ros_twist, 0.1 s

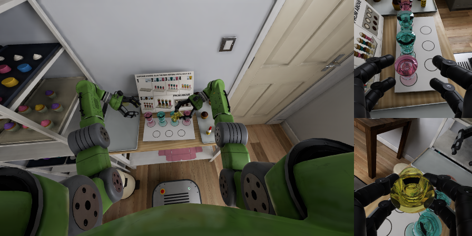R 496 -56 230, -33 84 -44, 81 49 33, 30, tips 19 -25 146, 18 21 146, -18 20 146, -18 -23 146. L 564 201 215, -7 -76 -65, -99 12 -3, 51, tips 19 34 146, 18 -34 147, -18 -34 146, -18 34 146. Base. Camera 105 -6 792, 54 -5 -84, -9 -100 0

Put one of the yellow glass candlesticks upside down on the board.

right_twist: {linear: {x: -0.020, y: -0.007, z: -0.005}, angular: {x: -0.42, y: -0.36, z: 0.42}}
right_gripper: {position: 0.015}
right_thumb: {thumb_x: 0.000, thumb_y: 0.000, thumb_z: 0.000}
right_index: {index_x: 0.000, index_y: 0.000, index_z: 0.000}
right_middle: {middle_x: 0.000, middle_y: 0.000, middle_z: 0.000}
right_ring: {ring_x: 0.000, ring_y: 0.000, ring_z: 0.000}
left_twist: {linear: {x: 0.035, y: 0.085, z: -0.062}, angular: {x: 0.63, y: -0.22, z: -0.20}}
left_gripper: {position: 0.052}
left_thumb: {thumb_x: 0.000, thumb_y: 0.000, thumb_z: 0.000}
left_index: {index_x: 0.000, index_y: 0.000, index_z: 0.000}
left_middle: {middle_x: 0.000, middle_y: 0.000, middle_z: 0.000}
left_ring: {ring_x: 0.000, ring_y: 0.000, ring_z: 0.000}
cmd_vel: {linear: {x: 0.000, y: 0.000}, angular: {z: 0.00}}
